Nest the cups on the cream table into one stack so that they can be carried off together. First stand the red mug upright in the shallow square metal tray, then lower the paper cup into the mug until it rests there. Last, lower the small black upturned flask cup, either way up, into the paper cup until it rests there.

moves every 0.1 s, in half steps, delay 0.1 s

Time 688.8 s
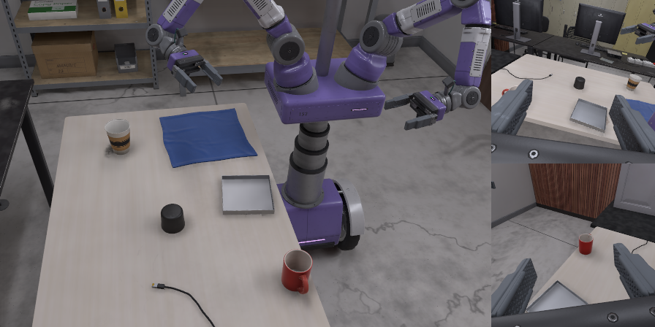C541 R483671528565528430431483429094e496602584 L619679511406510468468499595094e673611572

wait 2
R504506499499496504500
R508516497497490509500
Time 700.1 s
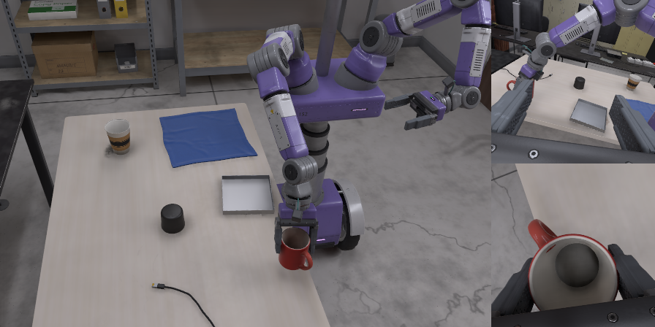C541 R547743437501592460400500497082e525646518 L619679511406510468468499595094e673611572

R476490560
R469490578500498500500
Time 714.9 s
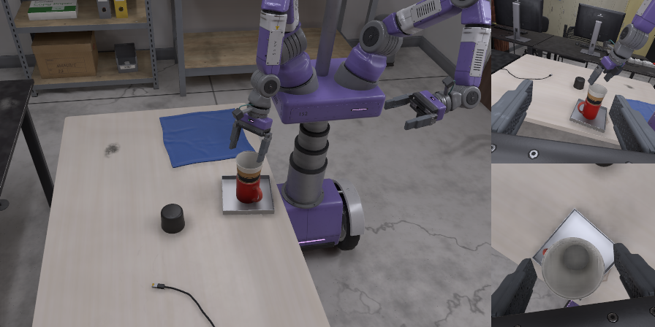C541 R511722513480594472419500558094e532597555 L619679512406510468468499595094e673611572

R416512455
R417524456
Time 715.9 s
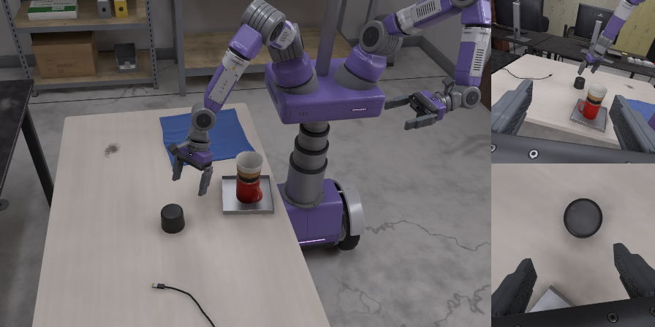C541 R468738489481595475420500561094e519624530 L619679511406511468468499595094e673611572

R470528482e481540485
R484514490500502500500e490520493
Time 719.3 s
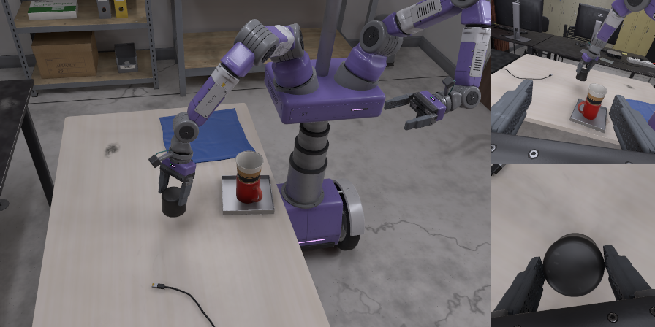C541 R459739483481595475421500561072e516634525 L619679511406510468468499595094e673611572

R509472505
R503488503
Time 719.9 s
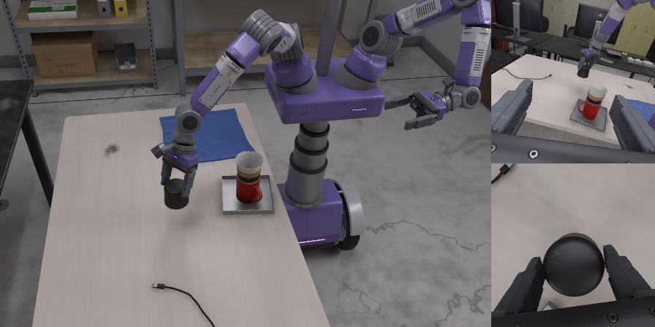C541 R461734484481595476421500561072e519628527 L619679511406510468468499595094e673611572

R551464530499496501500
R566456538500494500500
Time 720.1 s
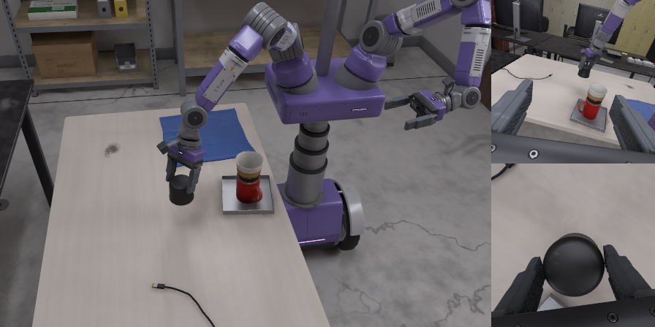C541 R466731487482595475420500560072e521624529 L619679511406510468468499595094e673611572

R574454544501494499500
R579454545501494499500
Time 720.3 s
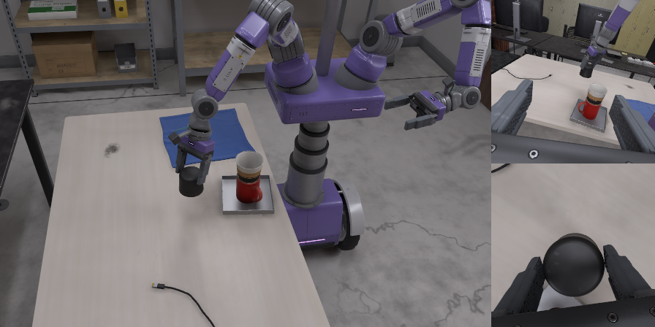C541 R474725491482595474418500558072e525616534 L619679511406510468468499595094e673611572

R579454545501492501500
R580456547501492501500
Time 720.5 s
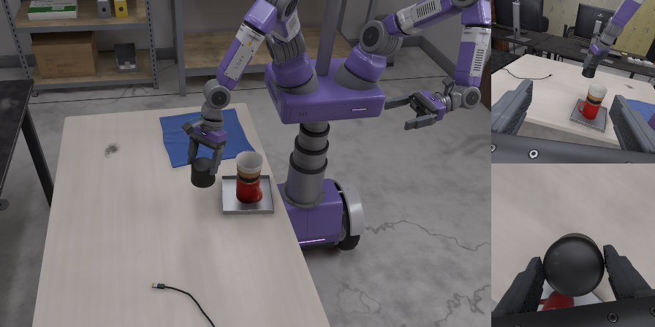C541 R482720496483595474417500556072e529609540 L619679511406510468468499595094e673611572

R582458548501494499500
R580460547501494499500
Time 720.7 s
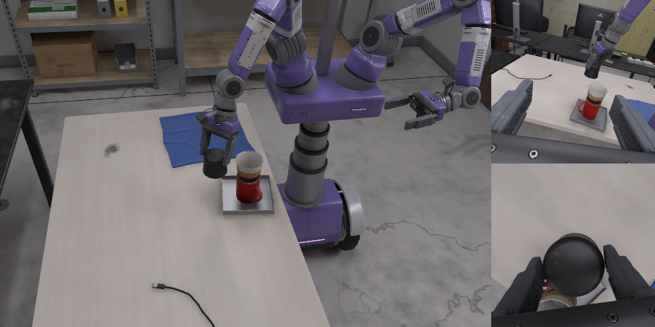C541 R491715501483595474415500553072e534602546 L619679511406510468468499595094e673611572

R583462547500492500500
R581466545500492500500
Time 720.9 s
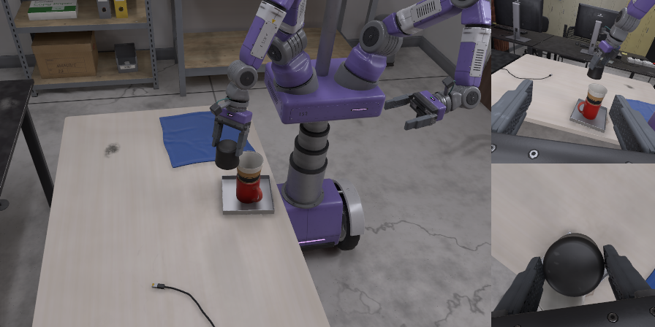C541 R501711507484595473414500551072e540597553 L619679511406510468468499595094e673611572

R571488541500494500500
R559514534501496501500
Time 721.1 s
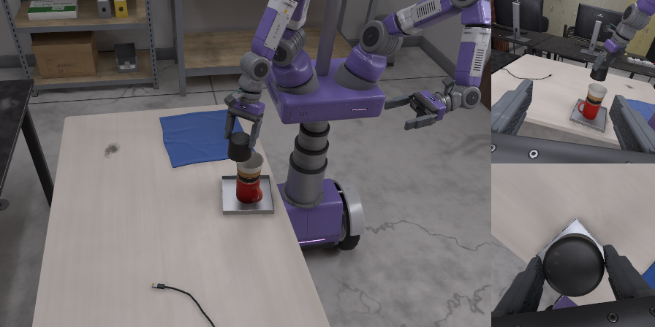C541 R510708512485595472412500548072e546593561 L619679511406510468468499595094e673611572

R534540519503498500500
R513554507501498499500
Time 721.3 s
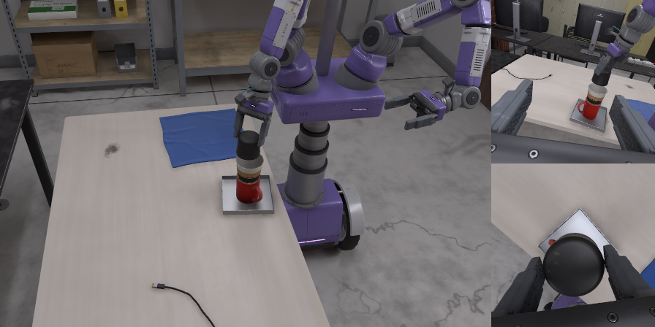C541 R515711515485595473412499547072e548592564 L619679512406510468468499595094e673611572

R501552501
R500544500
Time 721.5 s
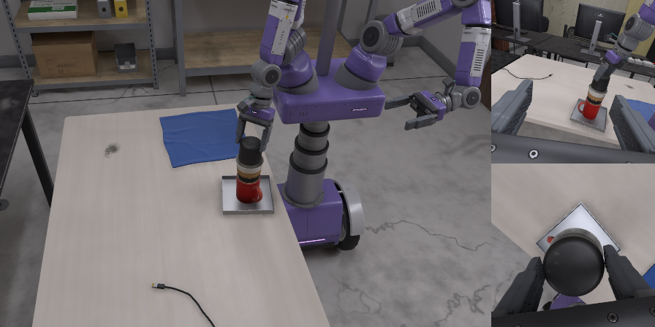C541 R516717515485595473411499546072e542593561 L619679511406510468468499595094e673611572

R500536500
R501532499
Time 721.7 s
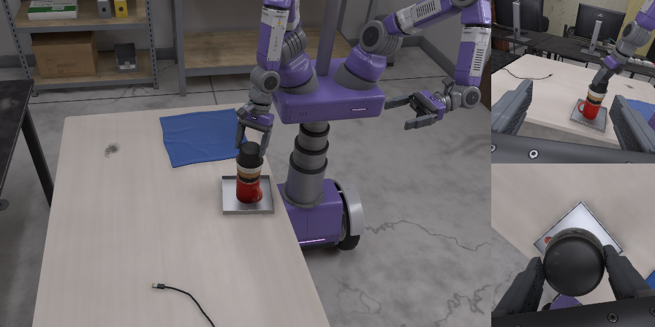C541 R516722515485595473411499547072e534595557 L619679511406511468468499595094e673611572

R501524499
R500518500
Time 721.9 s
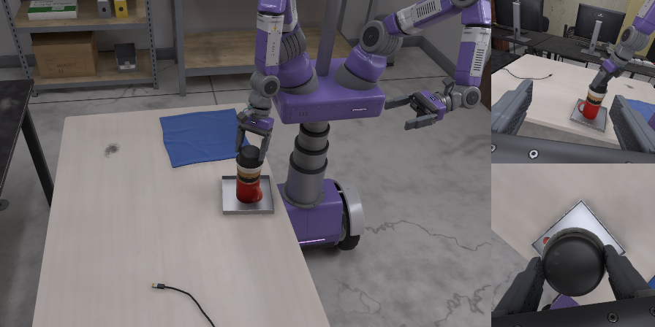C541 R516725515485595473411500546072e529598555 L619679511406511468468499595094e673611572

hold
hold
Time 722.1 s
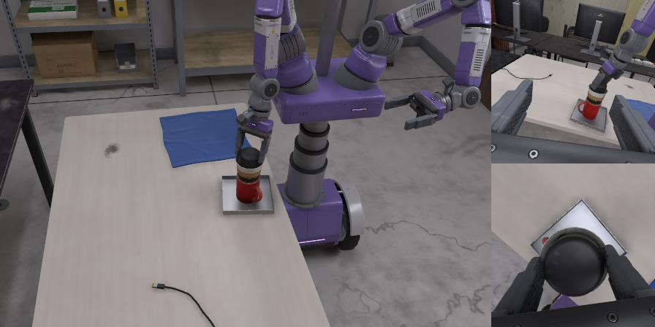C541 R516727515486595473411500546072e526599553 L619679511406510468468499595094e673611572

hold
R500502500500500500522
hold
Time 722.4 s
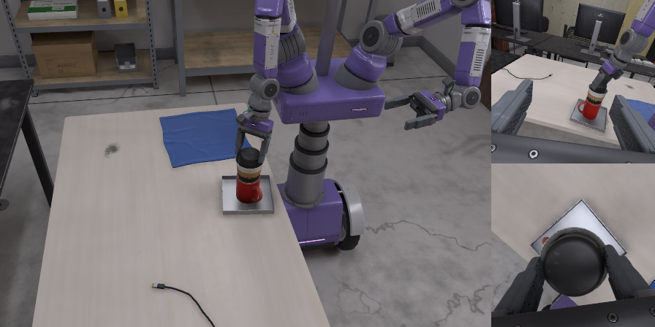C541 R516727515486595473411500546072e526599553 L619679511406510468468499595094e673611572

hold
hold
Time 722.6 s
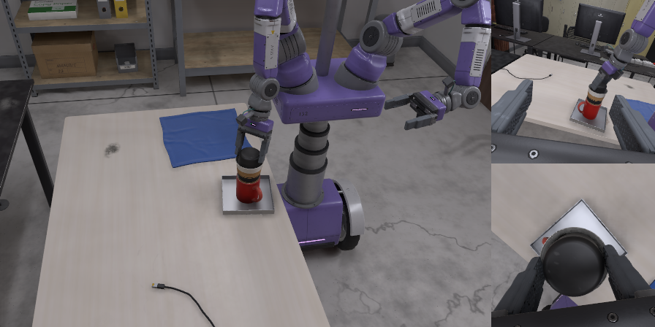C541 R516727515486595473411500546074e526599553 L619679511406510468468499595094e673611572

R500500500
hold
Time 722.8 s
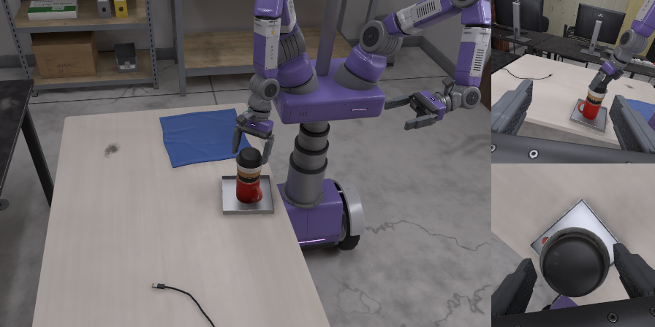C541 R516727515486595473411500546094e526599553 L619679511406510468468499595094e673611572

R500496500
R500482500
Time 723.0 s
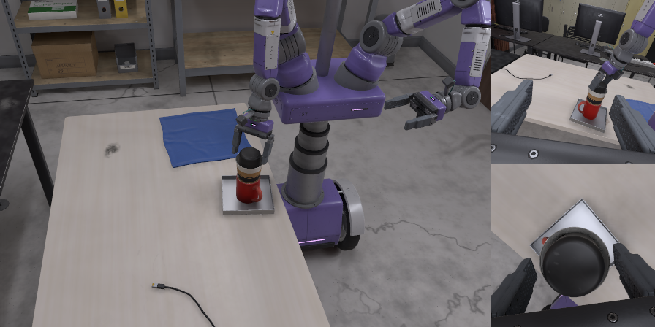C541 R516727515486595473411500546094e526599553 L619679511406510468468499595094e673611572

R500466500
R500456497
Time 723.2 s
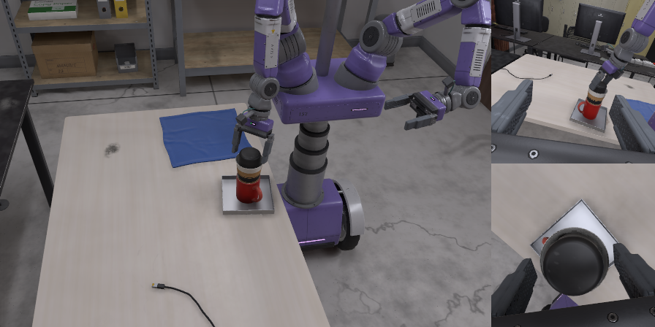C541 R516725515486595473411500546094e527598555 L619679511406511468468499595094e673611572

R497452492
R494446486
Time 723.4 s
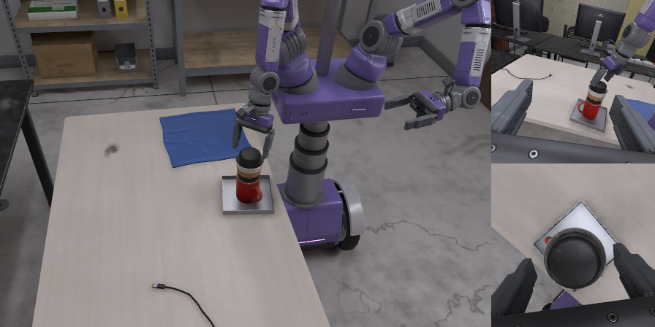C541 R516720515486595473411500546094e533595558 L619679511406510468468499595094e673611572

R487440473
R480436464
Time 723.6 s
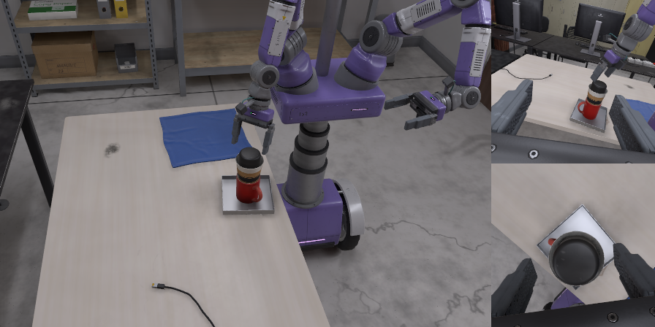C541 R515715514486595473411500546094e544593560 L619679511406510468468499595094e673611572

R481450468
R487470476
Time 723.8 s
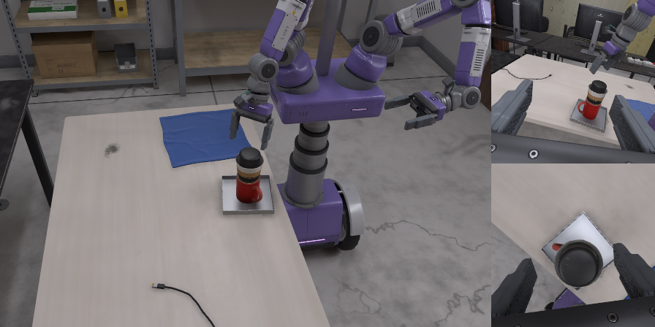C541 R513707510486595472411500546094e554594561 L619679511406510468468499595094e673611572

R493488487
R497496497
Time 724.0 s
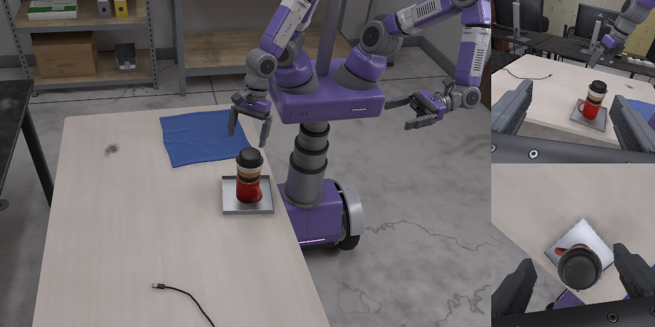C541 R512704507486595473411500546094e558594560 L619679511406510468468499595094e673611572

hold
hold
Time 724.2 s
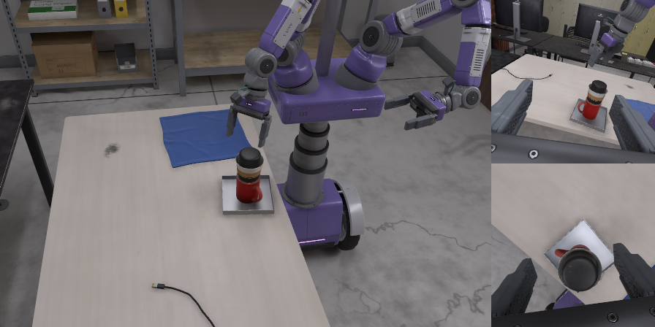C541 R512703506486595473411500546094e558595560 L619679511406510468468499595094e673611572

hold
hold
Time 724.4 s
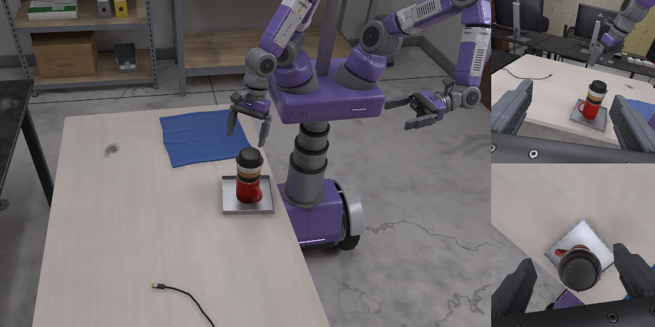C541 R512703507486595473411500546094e558595560 L619679511406510468468499595094e673611572

hold
hold
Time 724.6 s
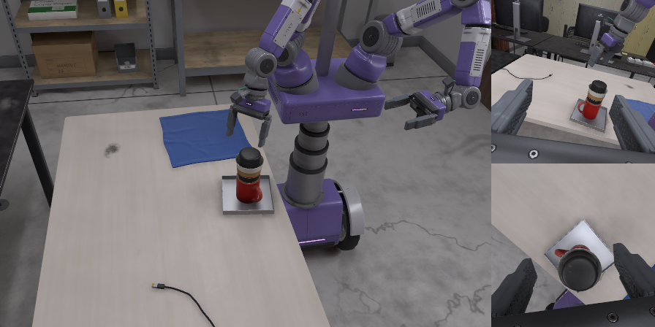C541 R512703506486595473411500546094e558594560 L619679511406510468468499595094e673611572

hold
hold
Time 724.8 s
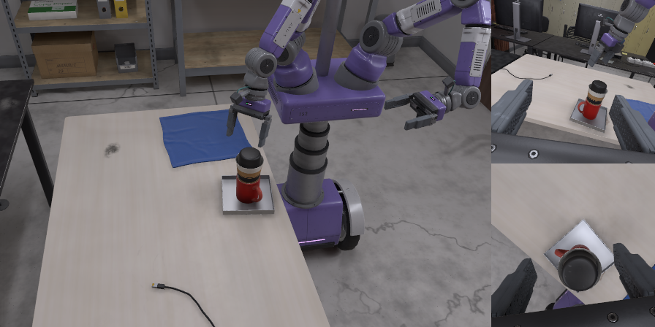C541 R512703507486595473411500546094e558594560 L619679511406510468468499595094e673611572

hold
hold
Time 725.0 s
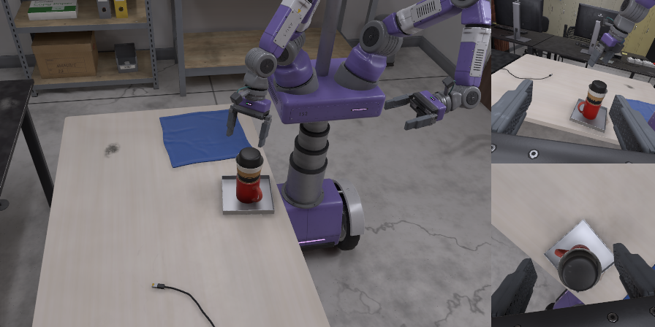C541 R512703507486595473411500546094e558594560 L619679511406510468468499595094e673611572

done
